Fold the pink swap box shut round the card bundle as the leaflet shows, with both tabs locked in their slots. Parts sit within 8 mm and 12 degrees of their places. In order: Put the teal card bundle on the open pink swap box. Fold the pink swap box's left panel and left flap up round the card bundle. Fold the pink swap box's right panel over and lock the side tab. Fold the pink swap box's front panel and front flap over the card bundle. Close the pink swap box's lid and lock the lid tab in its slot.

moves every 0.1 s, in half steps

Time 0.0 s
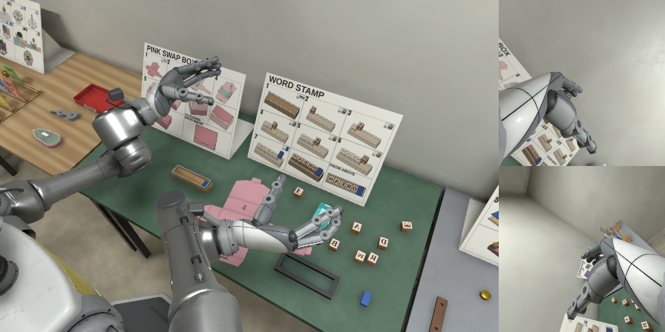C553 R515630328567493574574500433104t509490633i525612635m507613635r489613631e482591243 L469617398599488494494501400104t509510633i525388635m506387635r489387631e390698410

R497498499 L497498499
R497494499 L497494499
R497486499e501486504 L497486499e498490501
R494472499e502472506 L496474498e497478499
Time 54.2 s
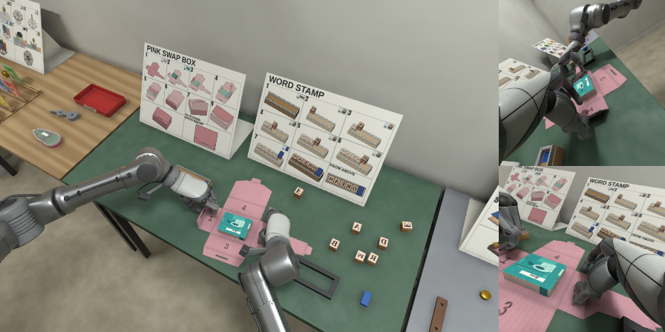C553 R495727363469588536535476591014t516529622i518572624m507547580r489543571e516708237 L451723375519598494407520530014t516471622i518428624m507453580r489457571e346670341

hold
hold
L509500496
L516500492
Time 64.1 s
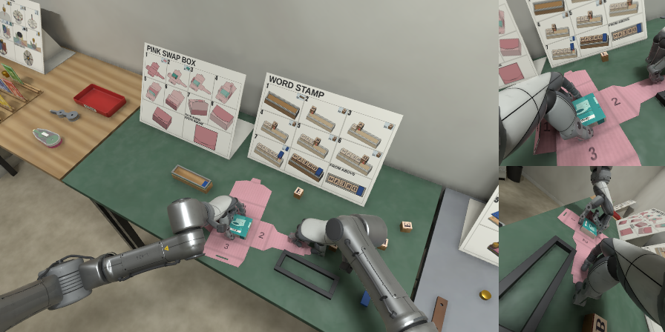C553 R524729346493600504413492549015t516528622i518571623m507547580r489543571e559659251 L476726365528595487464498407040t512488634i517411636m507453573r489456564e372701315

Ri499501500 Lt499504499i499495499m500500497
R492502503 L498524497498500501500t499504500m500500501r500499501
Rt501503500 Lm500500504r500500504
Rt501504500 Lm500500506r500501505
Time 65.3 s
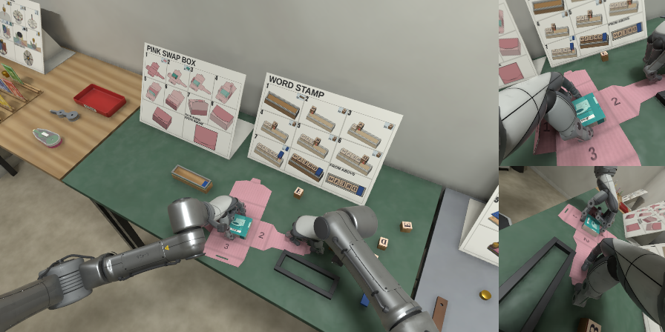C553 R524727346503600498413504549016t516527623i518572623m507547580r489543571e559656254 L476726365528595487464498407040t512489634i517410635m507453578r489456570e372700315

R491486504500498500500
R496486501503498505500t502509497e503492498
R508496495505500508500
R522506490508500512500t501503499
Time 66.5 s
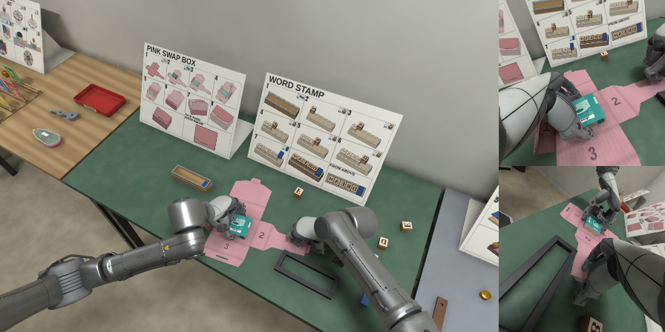C553 R524728346506600497413506548015t516528622i518572623m507547580r489543571e559655255 L476726365528595487464498407040t512488634i517410635m507453578r489456570e372700315

R487496506488500477500
R483496506493500485500
R483498506i500501501
R483500506500500500500
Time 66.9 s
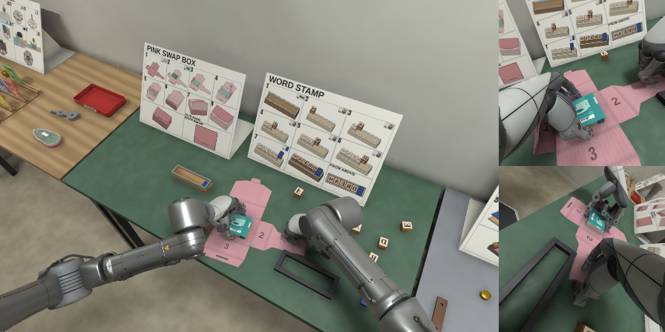C553 R522728347514599492414516548015t516528622i518572624m507547580r489543571e558653259 L476726365528595487464498407040t512489634i517410635m507453578r489456570e372700315

R483502506503500505500
R483502506505500508500t500502500
R484504505507500515500
R486506504511500521500
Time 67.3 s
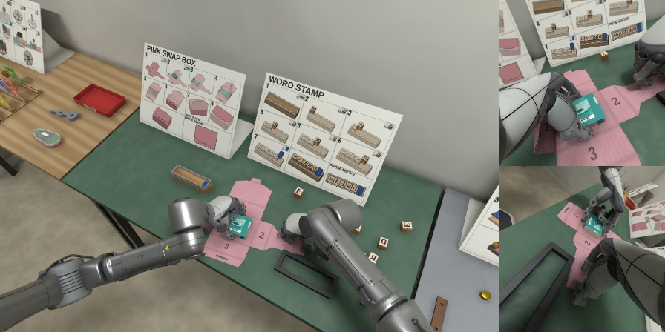C553 R518728348506600496413507548014t516529622i518572624m507547580r489543571e557655259 L476726365528595487464498407040t512489634i517410635m507453578r489456570e372700315

R491506501511500521500e502516482
R496504501510500515500
R503498501507504510500
R512488497503510508500t500502501
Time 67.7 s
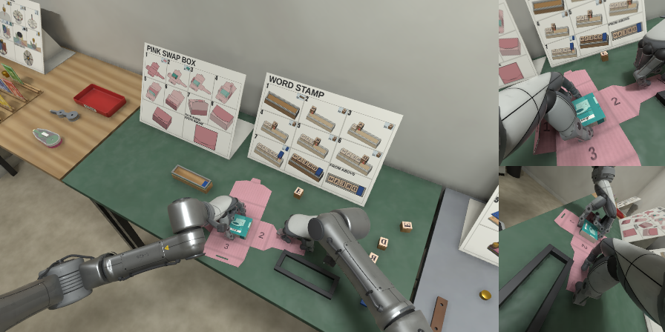C553 R518728349496600503413496550014t516530622i518573624m507547580r489543571e558658255 L476726365528595487464498407040t512489634i517410635m507453578r489456570e372701315

R520486494504512509500
R520490494508512512500
R520496494510512512500t500499500
R520498494511512514500
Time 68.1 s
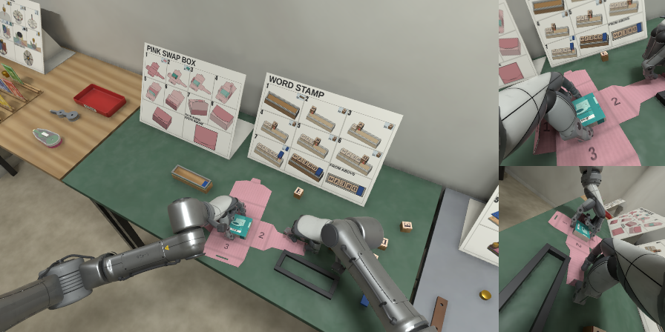C553 R522726348489599509419486557013t516530623i518573624m507547580r489543571e561658249 L476726365528595487464498407041t512489634i517410635m507453578r489456570e372701315

R514498496508510512500
R506500498
R501500502501502502500
hold
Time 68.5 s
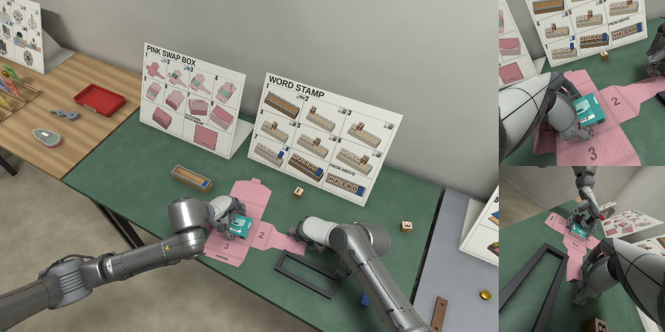C553 R523726348485598512421481559014t516530623i518573624m507547580r489543571e561660246 L476726365528595487464498407041t512489634i517410635m507453578r489456570e372701315

hold
hold
R498508501501508502500
R497516502502514503500
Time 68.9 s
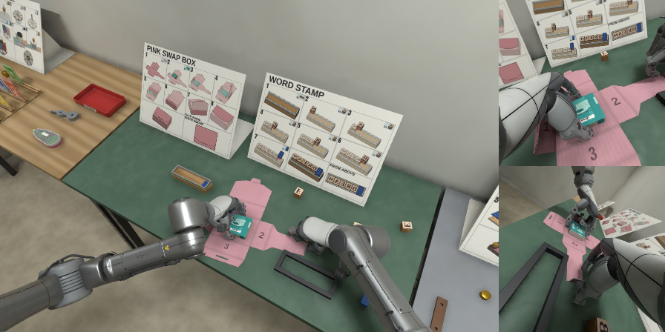C553 R523727348484598513424480562014t516530623i518573624m507547580r489543571e561660245 L476726365528595487464498407041t512489634i517410635m507453578r489456570e372701315

R491516504501512502500
R483504506
R484490505t500499500
R489476505
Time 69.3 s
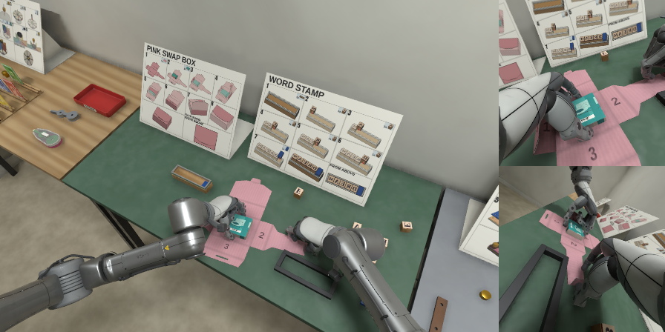C553 R521727349485598513426480564017t516527623i518573624m507547580r489543571e561661244 L476726365528595487464498407041t512489634i517410635m507453578r489456570e372701316

R491464504
R486454504t501503499
R478446507t501505499e510472508
R470438510
